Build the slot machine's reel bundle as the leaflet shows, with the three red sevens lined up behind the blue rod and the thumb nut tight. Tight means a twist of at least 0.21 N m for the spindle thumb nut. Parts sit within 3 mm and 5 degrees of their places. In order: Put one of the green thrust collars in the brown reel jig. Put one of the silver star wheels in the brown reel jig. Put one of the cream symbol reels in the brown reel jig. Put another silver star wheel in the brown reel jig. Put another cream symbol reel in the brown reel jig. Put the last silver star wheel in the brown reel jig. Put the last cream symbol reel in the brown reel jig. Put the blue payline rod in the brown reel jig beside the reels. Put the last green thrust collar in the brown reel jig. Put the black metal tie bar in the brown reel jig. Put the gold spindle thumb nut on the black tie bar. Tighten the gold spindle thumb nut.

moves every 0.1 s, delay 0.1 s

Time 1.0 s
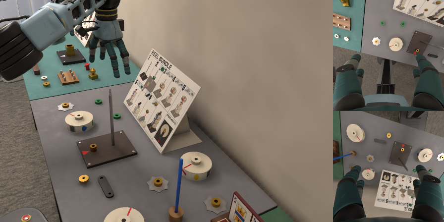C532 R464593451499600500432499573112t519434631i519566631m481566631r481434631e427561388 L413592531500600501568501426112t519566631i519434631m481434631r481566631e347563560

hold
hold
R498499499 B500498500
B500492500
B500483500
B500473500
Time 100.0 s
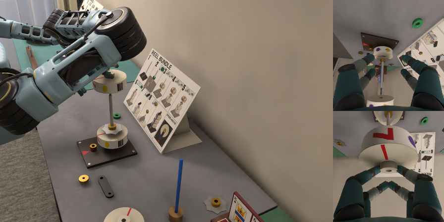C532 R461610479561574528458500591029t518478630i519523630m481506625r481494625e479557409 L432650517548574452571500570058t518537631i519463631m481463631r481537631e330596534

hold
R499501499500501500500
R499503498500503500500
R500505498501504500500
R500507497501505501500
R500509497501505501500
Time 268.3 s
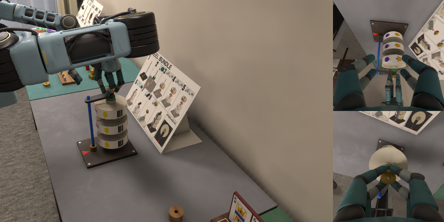C532 R459629478501600500572499431006t519489630i519511630m481511630r481489631e488556409 L433633506536574443584500554052t518534631i519465631m481466631r481534631e338578534

R500498498t500499500i500501500m500501500r500499500 L500500495500498499500t500495500
R500497498t500497500i500503500m500504500r500497500 L500500492499497499500t500495500i500505500m500505500r500495500
R500497498500498500500t500495500i500505500m500506500r500495500 L500501491499496498500t500495500i500505500m500505500r500495500
R500497498500489500500t500486500i500515500m500515500r500486499 L500501490498496498500t500495500
R500498498500476500500t500485500i500517500m500511501r500485500 L500501490498495498500t500495500i500504500m500505500r500495500
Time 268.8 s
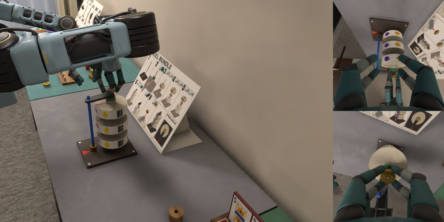C532 R459628478501600500575499433017t519483631i519516631m481517630r481483631e488556409 L434633504540572443582499557040t518527631i519471631m481472631r481528631e336578534

R500499498500459500500t500490500i500511500r500489500 L499502489498495498500t500495500i500504500m500505500r500495500
R500500499501445500500t500497500i500504500r500496500e500501500 L500502488498494498500t500495500i500504500
R500500499501437500500t500501500i500499500 L500503485498492498500t500495500i500504500m500504500r500495500
R500500499500435500500r500501500 L500503483497491497500t500495500i500504500m500504500r500496500
R500499499500434500500 L500504481497490496500t500495500i500504500m500504500r500496500
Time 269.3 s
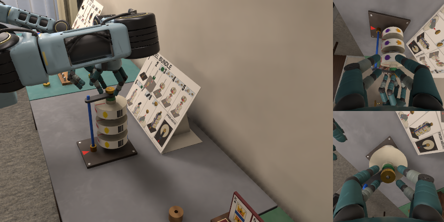C532 R459628478500600501600499505036t519474631i519526631m481525631r481473631e488557409 L434635499548569446576499565027t518520631i519477631m481478631r481522631e332579533

R500500499500433500500r500501500e500502501 L500505481497490496500t500495500i500504500m500504500r500496500
R500500499500433500500 L500505481496489496500t500495500i500504500m500504500r500496500
R500500499500433500500 L500504481496489496500t500495500i500504500m500504500r500496500
R499500499500434500500e500502500 L500503482497490496500t500495500i500504500m500504500r500496500
R499499499500434500500 L500502483497491497500t500495500i500499500m500504500r500496500
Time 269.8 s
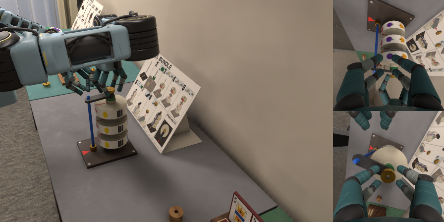C532 R459628479500600501541500591035t519474631i519525631m481525631r481474631e488558409 L434637491561563451563499577013t518512631i519483631m481484631r481516631e328580532

R499500498500433500500 L500502486497492497500t500495500m500504500r500496500
R499500498500433500500e500501500 L500502488497493497500t500495500m500504500r500496500
R499500498500433500500 L500502489498495498500t500495500m500499500r500496500
R500500499500433500500 L501501490499497499500t500499500i500501500m500501500r500499500
R500499499500433500500 L501501492t500494497i500512497m500511496r500490496e505499501
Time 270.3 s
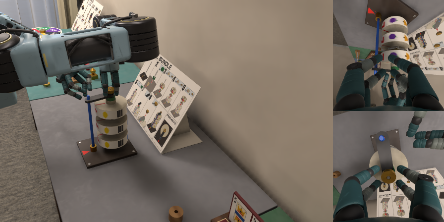C532 R459628478499600500445500583035t519474631i519525631m481525631r481474631e488559409 L434638486567559455556500583009t518506631i519481631m481487631r481511631e327581531

R500500499500434500500 L501500493t500499500i500504500m500504500r500496500
R500499498500434500500 L501500493i500503501m500503501
R500499498500434500500e500501500 L501501493500499500500i500501502m500501502r500499502
R499499498500433500500 L501500493i500503501m500503501r500497501
R499500499500433500500 L501500494500499499500i500505500m500505500
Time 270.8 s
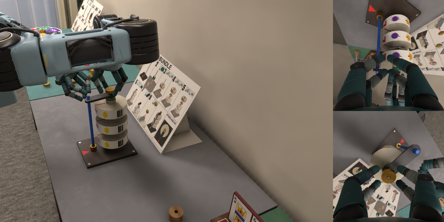C532 R459628478499600499400499509035t519474631i519525631m481525631r481474631e489560409 L435638484567559455556500583002t518505631i519487631m481492631r481507631e328581532

R499500499500433500500e499500502 L502500494i500506500
R499500498500433500500 L502500494500499499500i500505500
R500500498500433500500 L502500494i500505500
R500500498500433500500 L502500494t500498499i500504498m500505498r500495498
R501500498500434500500e500500500 L502500494500499500500t500487494i500519490m500521489r500479489
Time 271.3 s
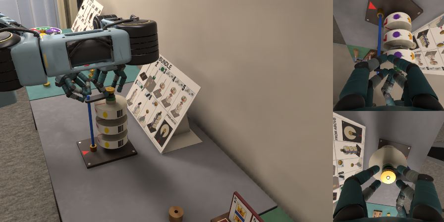C532 R459628478500600499440499420035t519474631i519525631m481525631r481474631e489561409 L435638482568558456555500584000t518505631i519492632m481493632r481507632e329582532

R500500498501435500500 L502500494t500478487i500531479m500533477r500467477
R500500499501444500500 L501500495t500474482i500537471m500539468r500461468
R500501498501456500500 L501500496t500477484i500535474m500536471r500464471
R500501499500473500500 L501499497t501476483i500537471m500538469r500462469
R500500499
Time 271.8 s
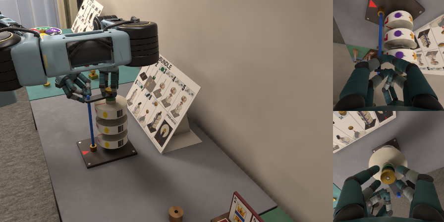C532 R459629478501600499512499401035t519474631i519525631m481525631r481474631e489561408 L436638481568558456554500584000t518502630i519493631m481495631r481505631e330583532

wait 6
L500500498
hold
hold
hold
L500499497
L500499495
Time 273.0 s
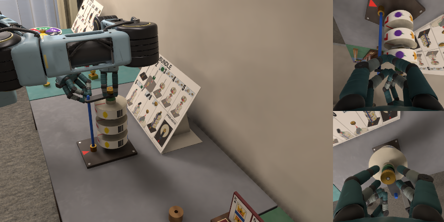C532 R459629478501600499515499401035t519474631i519525631m481525631r481474631e489561408 L436638481568558456554500584000t519502630i519493631m481495631r481505631e331583532

L501498494
L501499494
L501499494
L501499495
L501499495
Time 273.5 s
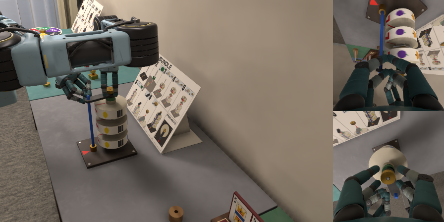C532 R459629478501600499515499401035t519474631i519525631m481525631r481474631e489561408 L437638479568558456554500584000t519502630i519493631m481495631r481505631e331584531

L501499495
hold
hold
L500500498
L500500498
hold
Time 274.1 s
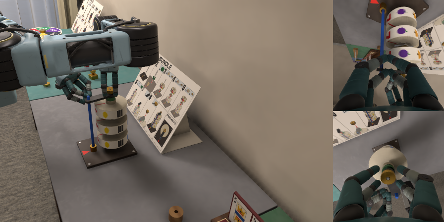C532 R459629478501600499515499401035t519474631i519525631m481525631r481474631e489561408 L437638478568558456554500584000t519502630i519493631m481495631r481505631e332585531

hold
Rt500511500i500489500m500488500r500511500
hold
Rt500511500i500489500m500488500r500512500
Rt500502500i500497499m500496499r500503499
Rt500507498i500489496m500489496r500511496
